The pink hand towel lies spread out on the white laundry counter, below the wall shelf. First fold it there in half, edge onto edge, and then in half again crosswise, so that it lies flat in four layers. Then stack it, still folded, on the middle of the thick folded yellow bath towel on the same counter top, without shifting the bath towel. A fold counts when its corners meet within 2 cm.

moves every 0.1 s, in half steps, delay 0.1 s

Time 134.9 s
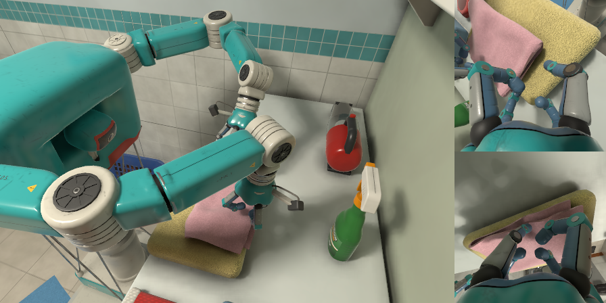C542 R513622336491600503401491488012t500494627i519500591m500519591r481500591e452574303 L505616375475584452412501547049t500537623i519500591m500474623r480500591e494562469

R533508500497500489500t500505497 L492506465
R526524505497500492500t500506496 L493512466
R514534508497500494500t500505497 L495518470
R505538510498500496500 L496522477
R496536510 L498524482
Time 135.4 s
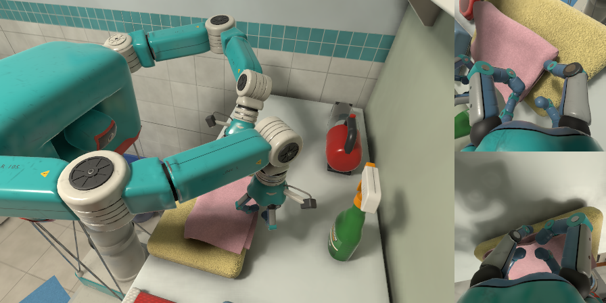C542 R521626336499600500401499488008t500498624i519500591m500519591r481500591e453575310 L504619366475584452412501547049t500537623i519500591m500474623r480500591e496564461

R495526509 L498518487
R496510504
hold
hold
L497498500
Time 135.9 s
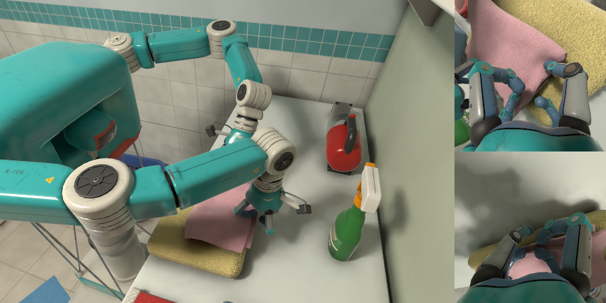C542 R520632338499600500401499488006t500500623i519500591m500519591r481500591e453578310 L504623364475584452412501547049t500537623i519500591m500474623r480500591e496566458

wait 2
L497502500
L499506501
L499506501
Rm500500501 L499504499
hold
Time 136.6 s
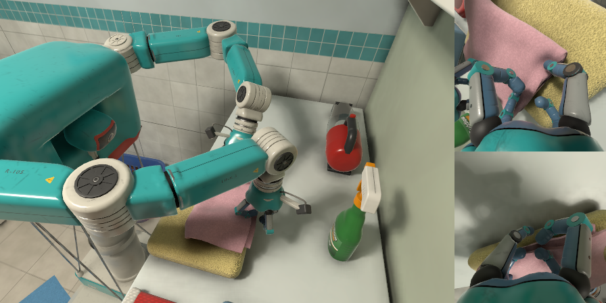C542 R520632338499600500401499488006t500500623i519500591m500519591r481500591e453578310 L504625364475584452412501547049t500537623i519500591m500474623r480500591e497567458

L499500501
hold
L497500500
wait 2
R492500506500502497500
R488500510m500501501 L499502501
R486500509
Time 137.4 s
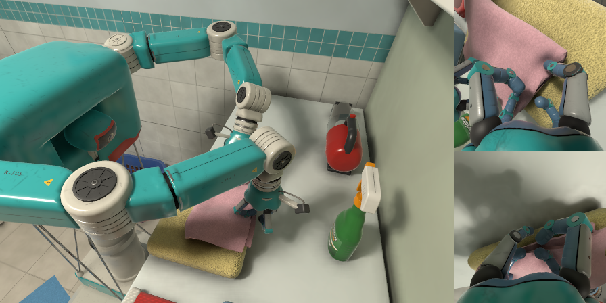C542 R520632338500600500401500489006t500500623i519500591m500519591r481500591e453579309 L504625364475584452412501547049t500537623i519500591m500474623r480500591e497567458

R485500508
R487498505
Rm500502502
R496498502
hold
Rt500501500 L497502500
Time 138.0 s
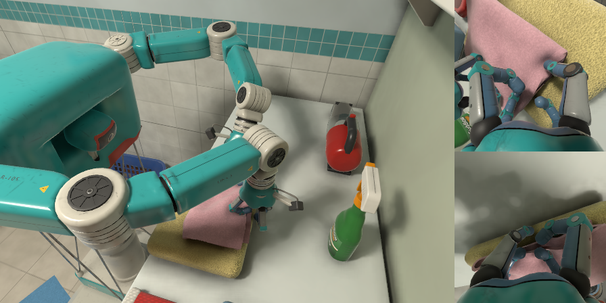C542 R517631340500600500401500489006t500499623i519500591m500519591r481500591e453579306 L504625364475584451412501547049t500537623i519500591m500474623r480500591e497567458

R499498501
hold
R499498501500500500500
R500498500500502506500
R500498500503502511500t500501499
R501498501505502513500
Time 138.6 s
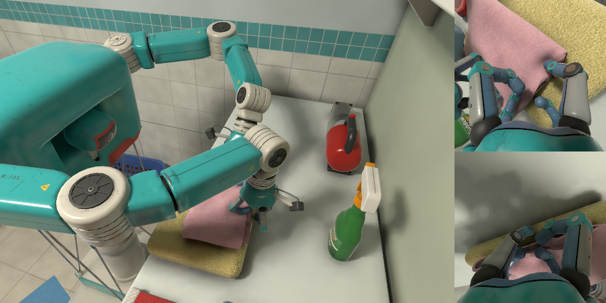C542 R517631340499600500401499489006t500500624i519500591m500519591r481500591e453579308 L504625364475584451412501547049t500537623i519500591m500474623r480500591e497567458

R503496500505502513500
R503494500503502511500t500501499
R500496500502502510500t500501500 L499500501
Rt500500501 L501500499
L506502497
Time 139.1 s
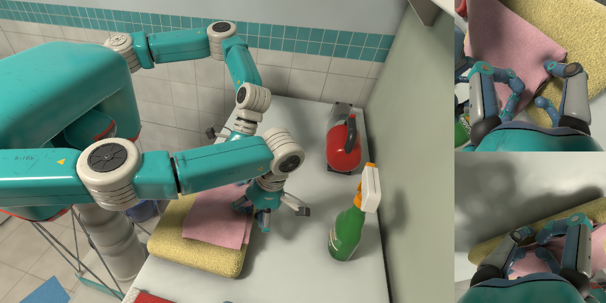C542 R518631340486599504401487491007t500500623i519500591m500520592r481500591e454577324 L504625364475584452412501547049t500537623i519500591m500474623r480500591e497567458

R499498499500500500500m500500499 L510502495
Rm500499499 L513500498
Rt500499500 L514500497
L511500497
Rt500499499 L507500498
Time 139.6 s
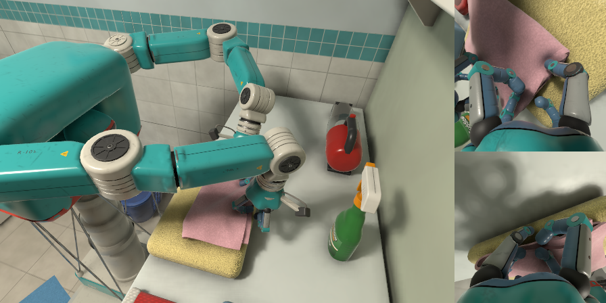C542 R518631340486599504401486491007t500500624i519500591m500520591r481500591e454576326 L506625363475584452412500547048t500538623i519500591m500477622r480500591e497568456

Rt500500499
Rt500501499 L503500500
Rt500501500
hold
hold
